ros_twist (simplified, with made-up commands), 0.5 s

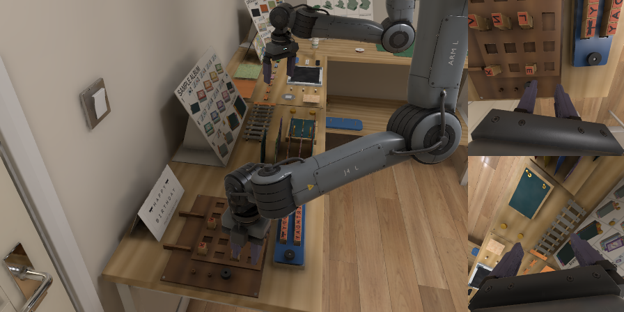R 340 -272 210, 0 0 -100, 71 71 0, 94. L 335 417 68, 0 0 -100, -97 23 0, 36. Base. Camera 238 953 735, 18 -79 -58, -98 -20 -2

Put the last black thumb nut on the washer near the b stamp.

right_twist: {linear: {x: 0.000, y: 0.000, z: 0.000}, angular: {x: 0.00, y: 0.00, z: 0.00}}
right_gripper: {position: 0.094}
left_twist: {linear: {x: 0.073, y: 0.035, z: -0.034}, angular: {x: -0.01, y: 0.00, z: 0.42}}
left_gripper: {position: 0.036}
cmd_vel: {linear: {x: 0.000, y: 0.000}, angular: {z: 0.000}}
